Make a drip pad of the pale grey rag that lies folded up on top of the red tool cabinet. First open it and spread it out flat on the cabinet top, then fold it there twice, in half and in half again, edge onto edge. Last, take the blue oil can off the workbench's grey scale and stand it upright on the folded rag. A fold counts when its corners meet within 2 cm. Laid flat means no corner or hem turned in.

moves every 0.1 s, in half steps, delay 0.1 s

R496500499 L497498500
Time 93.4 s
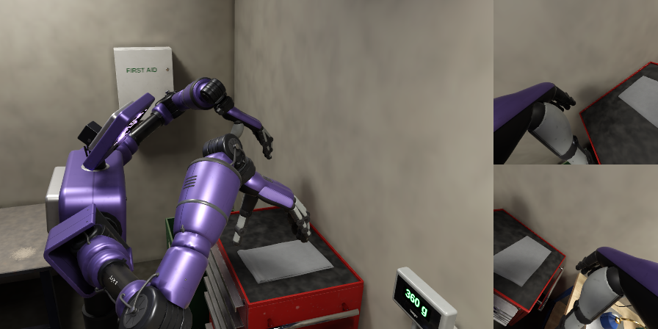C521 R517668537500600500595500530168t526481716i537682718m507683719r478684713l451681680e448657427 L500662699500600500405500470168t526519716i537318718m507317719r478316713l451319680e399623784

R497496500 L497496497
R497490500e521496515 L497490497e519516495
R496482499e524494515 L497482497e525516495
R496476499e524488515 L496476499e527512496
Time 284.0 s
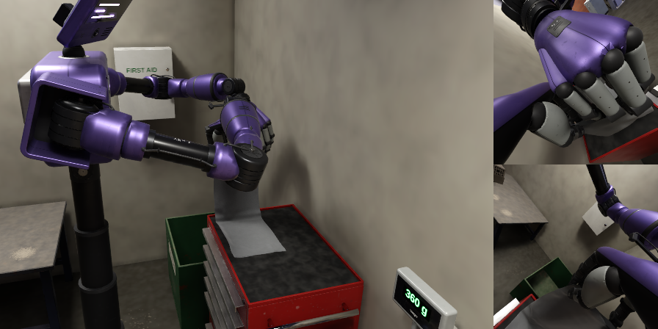C521 R469668704510598515449492585000t527575716i537599719m507598719r478593713l452596691e494614548 L508666718521597508458502591000t526431717i537409720m507412718r478412713l452409691e379606805

hold
hold
Rt502523491i498485495m500492497
hold
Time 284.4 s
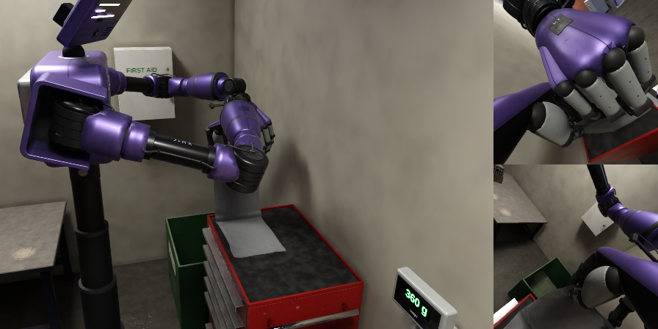C521 R469668703510598517449490585000t527575716i537599719m507598719r478593713l452596691e493615546 L509666716520598509458500591000t526431717i537409720m507412718r478412713l452409691e380604804

Rt501517494i499488496m500493498
Rt502520492i499487495m501492497
Rt502517494i500488496m501493497
Rt501511496i500492497m501495498r500499500
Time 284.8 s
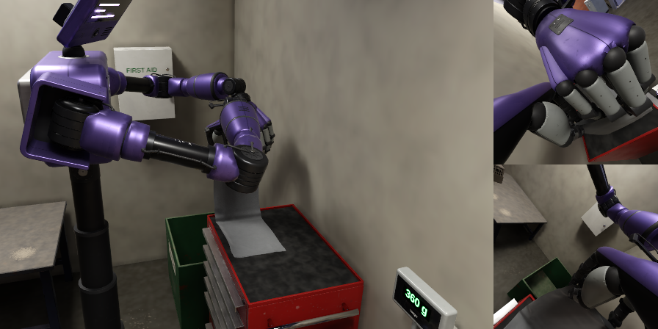C521 R469668703510598518449490585000t527575716i537598719m507597720r478593713l452596691e493616546 L509666716520597509458500591000t526431717i537409720m507412718r478412713l452409691e380604804

Rt501510497
hold
Rm500495498
hold
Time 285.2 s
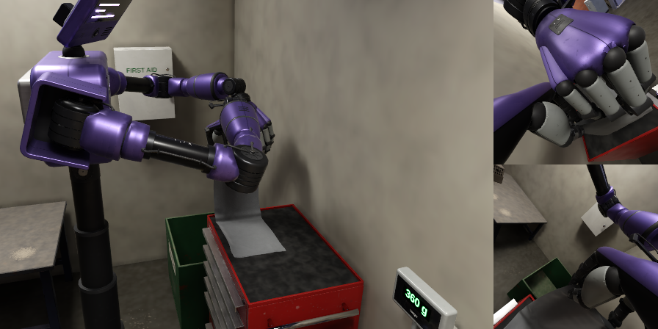C521 R469668703510598517449490585000t527574716i537598719m507597720r478592713l452596691e493616546 L509666717520597509458500591000t526431717i537409720m507412718r478412713l452409691e380604804

hold
hold
hold
hold
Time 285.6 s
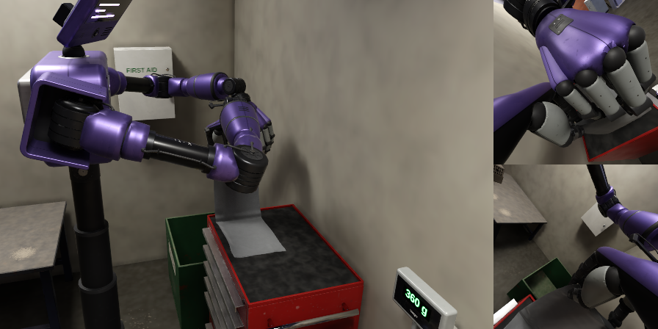C521 R469668703510598518449490585000t527574716i537598719m507597720r478592713l452596691e493616546 L509666717520597509458500591000t526431717i537409720m507412718r478412713l452409691e380604804

hold
hold
hold
hold
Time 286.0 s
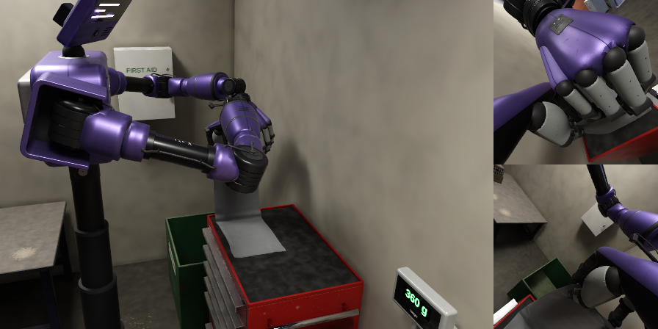C521 R469668703510598518449490585000t527574716i537598719m507597720r478592713l452596691e493616546 L509666717520597509458500591000t526431717i537409720m507412718r478412713l452409691e380604804

hold
hold
hold
hold
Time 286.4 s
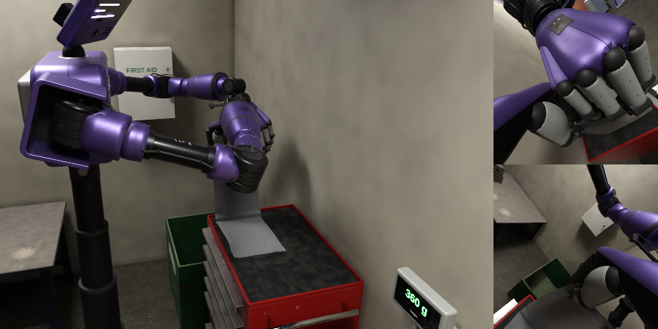C521 R469668703510598518449490585000t527574716i537598719m507597720r478592713l452596691e493616546 L509666717520597509458500591000t526431717i537409720m507412718r478412713l452409691e380604804

hold
hold
hold
hold
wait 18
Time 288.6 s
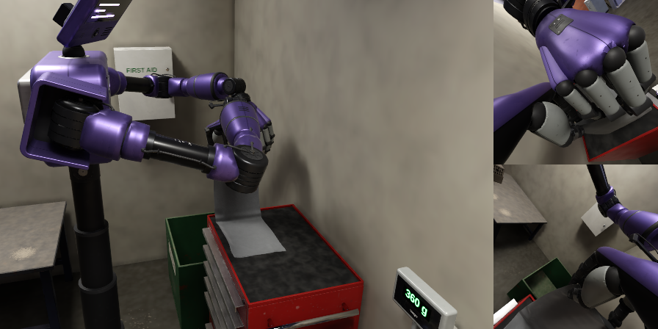C521 R469668703510598518449490585000t527574716i537598719m507597720r478592713l452596691e493616546 L509666717520597509458500591000t526431717i537409720m507412718r478412713l452409691e380604804

hold
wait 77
R500506482514502499500 L505512481511500509500
R504512464529502496500e491560409 L514526462523500519500
R508520447535502496500t501514495i499490497m500494497e482572388 L521532447529498524500
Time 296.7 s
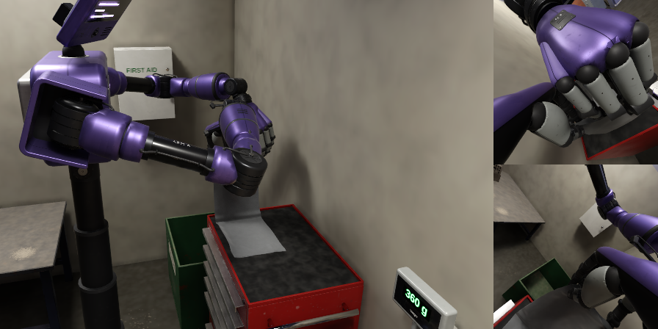C521 R469669702512595527449482584000t527574716i537599719m507597720r478592713l452596691e493621537 L509670715513598516458491590000t526431717i537409720m507412718r478412713l452409691e389603799

R512518442535504498500t501517494i499489496m500493497 L522526443532498521500
R509516442531502503500t502520492i499487495m501492496 L518516445531498516500
R508514441529500506500t502523491i498485495l500499500 L515508442532500511500
R513510438528500508500t503526489i498484494m501491495 L517502433532500509500
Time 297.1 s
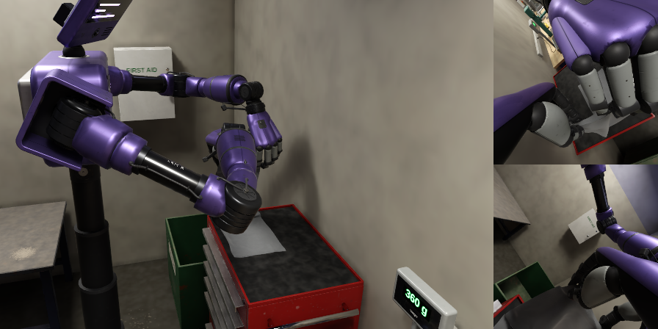C521 R473671691513585551451461578000t527575716i537598719m507598720r478592713l452596691e485636510 L513674704497592538460464584000t526431717i537409720m507412718r478412713l452409691e412597781

R517510433525500508500t503527489i498483494m500490495 L521502429530500507500
R512508455515502507500 L514500452519502503500e562484424
hold
hold
